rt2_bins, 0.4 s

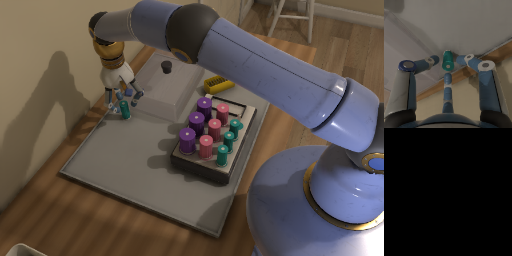R 676 -45 78, 0 0 -100, 86 51 0, 41, tips 0 -28 146, 24 14 146, -25 14 146. Base. Camera 144 424 780, 34 -54 -77, -85 -52 -1

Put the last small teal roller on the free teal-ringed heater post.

0 127 128 123 128 128 128 183 128 124 130 133 131 130 124 130 130 128 128 128
